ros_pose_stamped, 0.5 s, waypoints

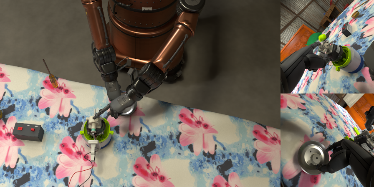R 623 45 56, -4 12 -99, 93 37 1, 30, tips 12 10 104, 13 69 105, 5 37 62, -9 34 55. L 731 61 159, 23 -17 -96, -71 64 -28, 5, tips 19 -60 89, 23 -120 82, 4 -34 54, -8 -32 49. Camera 1172 264 1273, -44 -11 -89, -25 97 1
right_pose: {position: {x: 0.6234, y: 0.0454, z: 0.0563}, orientation: {x: -0.559, y: -0.827, z: -0.038, w: 0.051}}
right_gripper: {position: 0.0303}
right_thumb: {thumb_x: 0.0124, thumb_y: 0.0098, thumb_z: 0.1044}
right_index: {index_x: 0.0127, index_y: 0.0689, index_z: 0.1055}
right_middle: {middle_x: 0.0053, middle_y: 0.0365, middle_z: 0.0621}
right_ring: {ring_x: -0.0087, ring_y: 0.0337, ring_z: 0.0552}
left_pose: {position: {x: 0.7310, y: 0.0607, z: 0.1588}, orientation: {x: -0.404, y: 0.904, z: -0.125, w: 0.070}}
left_gripper: {position: 0.0047}
left_thumb: {thumb_x: 0.0190, thumb_y: -0.0595, thumb_z: 0.0887}
left_index: {index_x: 0.0232, index_y: -0.1199, index_z: 0.0816}
left_middle: {middle_x: 0.0044, middle_y: -0.0336, middle_z: 0.0536}
left_ring: {ring_x: -0.0081, ring_y: -0.0321, ring_z: 0.0492}

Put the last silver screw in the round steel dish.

right_pose: {position: {x: 0.6229, y: 0.0425, z: 0.0655}, orientation: {x: -0.559, y: -0.827, z: -0.037, w: 0.052}}
right_gripper: {position: 0.0295}
right_thumb: {thumb_x: 0.0158, thumb_y: 0.0128, thumb_z: 0.1044}
right_index: {index_x: 0.0152, index_y: 0.0724, index_z: 0.1054}
right_middle: {middle_x: 0.0053, middle_y: 0.0340, middle_z: 0.0631}
right_ring: {ring_x: -0.0088, ring_y: 0.0327, ring_z: 0.0522}
left_pose: {position: {x: 0.7305, y: 0.0609, z: 0.1556}, orientation: {x: -0.404, y: 0.905, z: -0.118, w: 0.067}}
left_gripper: {position: 0.0032}
left_index: {index_x: 0.0216, index_y: -0.1156, index_z: 0.0867}
left_middle: {middle_x: 0.0044, middle_y: -0.0337, middle_z: 0.0536}
